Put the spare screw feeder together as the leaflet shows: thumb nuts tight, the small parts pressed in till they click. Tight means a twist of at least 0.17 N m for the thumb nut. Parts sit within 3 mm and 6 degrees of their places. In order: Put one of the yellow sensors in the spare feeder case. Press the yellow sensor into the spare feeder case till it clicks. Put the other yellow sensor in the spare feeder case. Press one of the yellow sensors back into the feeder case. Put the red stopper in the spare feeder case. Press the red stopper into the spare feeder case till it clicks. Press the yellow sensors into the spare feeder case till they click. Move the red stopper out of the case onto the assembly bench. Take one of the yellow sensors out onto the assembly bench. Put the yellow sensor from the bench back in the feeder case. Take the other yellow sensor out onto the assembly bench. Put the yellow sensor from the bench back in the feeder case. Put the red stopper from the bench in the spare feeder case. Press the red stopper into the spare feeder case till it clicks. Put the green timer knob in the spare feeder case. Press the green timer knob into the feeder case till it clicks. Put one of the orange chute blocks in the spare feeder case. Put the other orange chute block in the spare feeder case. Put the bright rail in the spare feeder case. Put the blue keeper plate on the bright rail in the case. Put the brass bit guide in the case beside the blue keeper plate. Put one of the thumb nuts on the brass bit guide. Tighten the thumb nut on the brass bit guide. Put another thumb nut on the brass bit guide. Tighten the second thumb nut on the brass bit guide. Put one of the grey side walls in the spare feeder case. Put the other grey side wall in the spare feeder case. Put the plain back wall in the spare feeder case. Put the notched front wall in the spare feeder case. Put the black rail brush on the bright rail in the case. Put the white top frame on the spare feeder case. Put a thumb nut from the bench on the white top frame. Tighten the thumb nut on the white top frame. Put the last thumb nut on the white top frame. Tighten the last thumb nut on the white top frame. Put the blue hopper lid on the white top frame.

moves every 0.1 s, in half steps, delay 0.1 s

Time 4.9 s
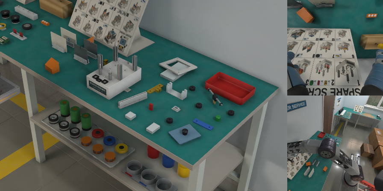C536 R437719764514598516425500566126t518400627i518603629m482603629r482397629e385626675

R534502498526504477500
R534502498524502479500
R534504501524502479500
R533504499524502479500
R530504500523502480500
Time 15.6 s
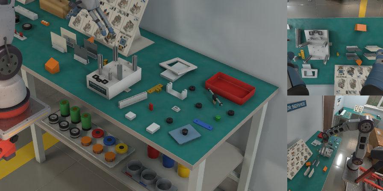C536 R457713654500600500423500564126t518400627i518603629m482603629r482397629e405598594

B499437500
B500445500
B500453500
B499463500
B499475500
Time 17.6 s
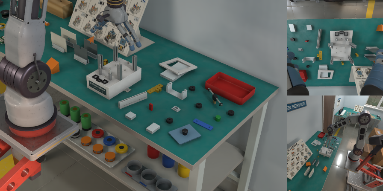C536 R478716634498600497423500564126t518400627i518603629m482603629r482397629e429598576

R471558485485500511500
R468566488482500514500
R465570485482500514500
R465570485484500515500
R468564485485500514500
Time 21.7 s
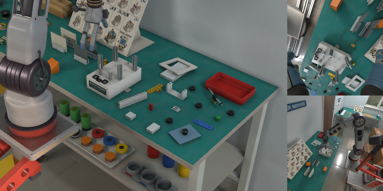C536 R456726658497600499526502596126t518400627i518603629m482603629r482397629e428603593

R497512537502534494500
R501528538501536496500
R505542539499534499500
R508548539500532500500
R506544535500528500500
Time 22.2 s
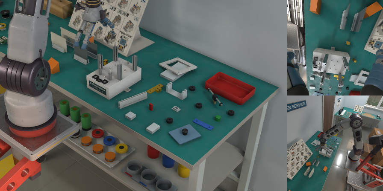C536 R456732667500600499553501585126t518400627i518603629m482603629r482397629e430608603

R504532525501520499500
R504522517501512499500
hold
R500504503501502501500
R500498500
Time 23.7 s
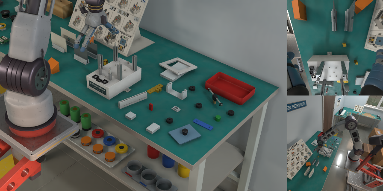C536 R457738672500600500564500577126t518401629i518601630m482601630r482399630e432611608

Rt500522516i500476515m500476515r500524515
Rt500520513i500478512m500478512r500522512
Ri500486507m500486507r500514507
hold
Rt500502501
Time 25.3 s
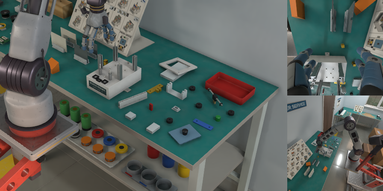C536 R458740675500600500560500580111t518436647i518563647m482563647r482437647e433613611

R506506511500496500500t500510500i500490500m500490500r500510500
R505508510500494500500t500509500i500489500m500489500r500511500
R505506510500494500500t500506500i500489500m500489500r500511500
R505508510500494500500t500505500i500495500m500495500r500505500
R506506508500494500500t500506500i500495500m500495500r500505500
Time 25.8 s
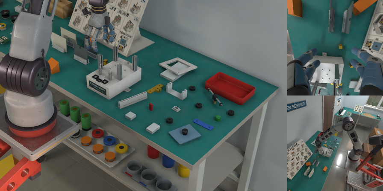C536 R460741677500600500556500583083t518449647i518548647m482548647r482452647e434615613

R508508509t500507500i500495500m500495500r500505500
R506506511500496500500t500508500i500492500m500492500r500508500
R506508511500494500500t500508500i500490500m500490500r500510500
R505506510500494500500t500508500i500489500m500489500r500511500
R505506510500496500500t500509500i500489500m500489500r500511500
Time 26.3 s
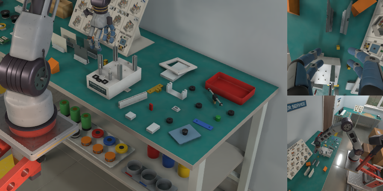C536 R462743680500600500552500585062t518460647i518538647m482538647r482462647e436617615

R503504508500496500500t500510500i500495500m500495500r500505500
Rt500505500i500495500m500495500r500505500
R501502501t500503500i500498500m500498500r500502500
Rt500509498i500485497m500485497r500515497
Rt500501500i500499500m500499500r500501500
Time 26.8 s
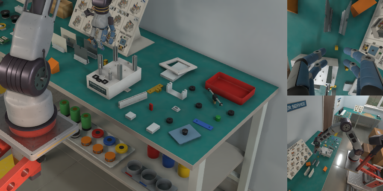C536 R462744681500600500550500586043t518470647i518529647m482529647r482471647e436618616

Rt500501500i500501500m500501500r500499500
Rt500497501
hold
hold
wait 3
R499506501t500501500
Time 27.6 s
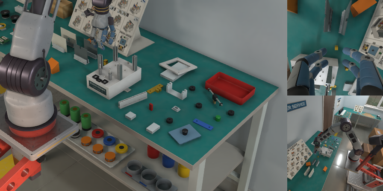C536 R462744681500600500551500586040t518472647i518528646m482528646r482472646e436618616

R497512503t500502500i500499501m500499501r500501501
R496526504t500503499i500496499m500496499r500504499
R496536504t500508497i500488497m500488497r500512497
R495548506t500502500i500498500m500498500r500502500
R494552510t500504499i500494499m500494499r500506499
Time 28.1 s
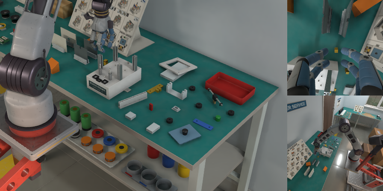C536 R461751682500600500551500586027t518478645i518520645m482520645r482480645e437621620

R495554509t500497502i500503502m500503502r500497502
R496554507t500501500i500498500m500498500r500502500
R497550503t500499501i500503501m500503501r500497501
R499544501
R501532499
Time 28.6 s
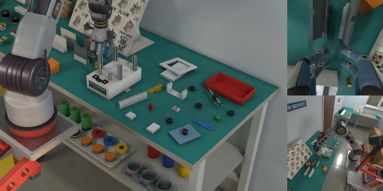C536 R460764684500600500551501586029t518477646i518522646m482522646r482478646e439628627

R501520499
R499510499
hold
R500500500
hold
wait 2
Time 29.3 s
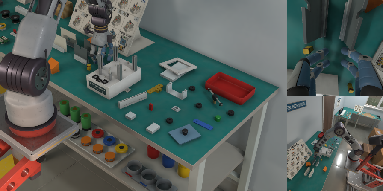C536 R461767684500600500551500586030t518477647i518523646m482523646r482477646e439630629

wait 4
R501494499500498500500
R500484497500496500500
R502468494500494500500
R501456493500492500500
R501448490500486500500
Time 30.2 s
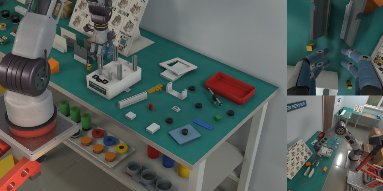C536 R461761683500600500547500588030t518477647i518523646m482523646r482477646e439626625

R498452487500480500500
R492464485500472500500
R488478484500466500500
R485488481500462500500
R486492482500460500500
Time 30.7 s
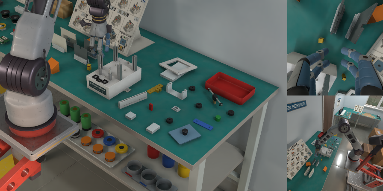C536 R459753679500600500524500597030t518477647i518523646m482523646r482477646e436620619

R485494481500460500500
R485494481500460500500
R485494481500460500500
R483494483500460500500
R483496483499460499500
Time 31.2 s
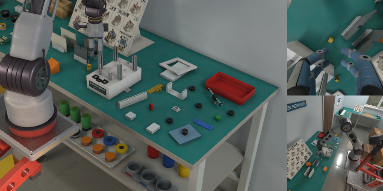C536 R455752674500600500489500599030t518477647i518523646m482523646r482477646e433617616

R483498483499460499500
R484502485500460500500
R484506488500460500500
R485508490500462500500
R487508491499462501500
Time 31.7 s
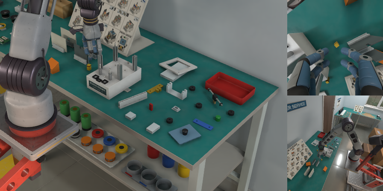C536 R451752671501600500456500590030t518477647i518523646m482523646r482477646e431616615

R487506491499460501500
R485508492500460500500
R484510491500460500500
R484510491500460500500
R485510492500460500500
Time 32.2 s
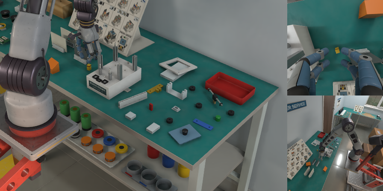C536 R447754669500600500428500570030t518477647i518523646m482523646r482477646e430615615

R485512492500462500500
R490522494500468500500
R491532495500474500500
R494542498500484500500
R497546500
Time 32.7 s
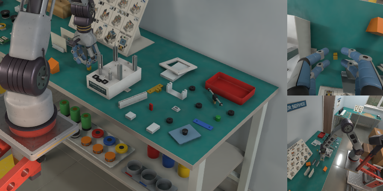C536 R444760667500600500413500549030t518477647i518523646m482523646r482477646e430618619

R499540499
R499526499
R499512499
hold
hold
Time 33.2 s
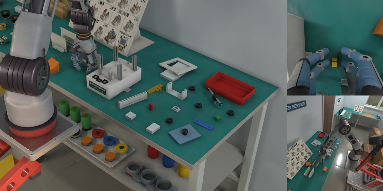C536 R444766667500600500413500549030t518477647i518523646m482523646r482477646e431621623

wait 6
R501500501500502500500t500502500i500498500m500498500r500502500
R504500501t500506498i500492498m500492498r500508498
R504500501500502500500t500501500i500499500m500499500r500501500
Rt500503501i500498501m500498501r500502501
Rt500506498i500491497m500491497r500509497
Rt500519492i500473488m500473488r500527488
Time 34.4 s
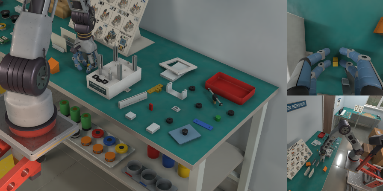C536 R445766667500600500413500550023t518481647i518520646m482520646r482480646e431621623

Rt500501500i500500501m500500501r500500501
Rt500503500i500496499m500492498r500508498
Rt500509496i500488494m500479490r500521490
Rt500523487i500469479m500464477r500536477
Rt500521487i500471480m500463475r500537475
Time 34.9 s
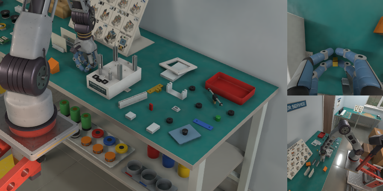C536 R445766667500600500413500550000t518493642i518504641m482512644r482488644e431621623

Ri500474482
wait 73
R500494500
R500484497
R500468494
R498456490500502500500
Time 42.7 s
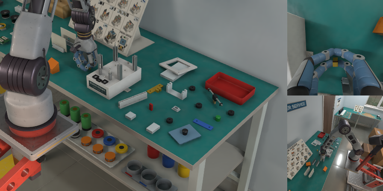C536 R445764667500600500413500550000t518493642i518503640m482512644r482489644e431619620

R494450479500504500500
R492450466500508500500
R492452455500510500500
R491458447499512501500
R494466444499512501500
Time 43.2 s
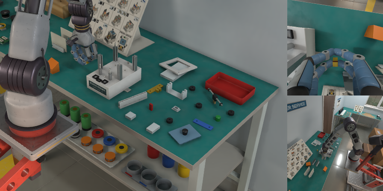C536 R443752660500600501416500555000t518493642i518503640m482512644r482489644e427610608

R501472442500510500500
R511478440500510500500
R517484435499510499500
R522490436499508499500
R526492438500506500500
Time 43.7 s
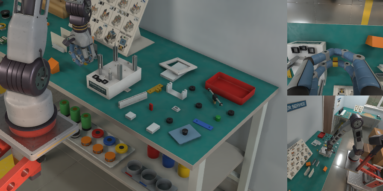C536 R445747644500600500422500562000t518493642i518503640m482512644r482489644e427604595

R535494445500504500500
R542498452
R540504461
R532510470
R519516485
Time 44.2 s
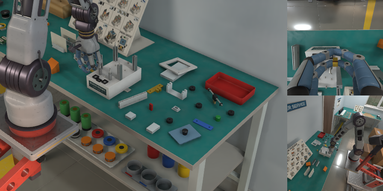C536 R453746632500600501423500564000t518493642i518503640m482512644r482489644e430602589

R508518494
hold
R500504500
hold
hold
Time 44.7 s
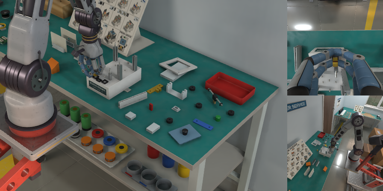C536 R455749631500600500423500564000t518493642i518503640m482512644r482489644e432603591

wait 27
R500502500
R501506501501498499500
R500508500
R500508500
R500506500
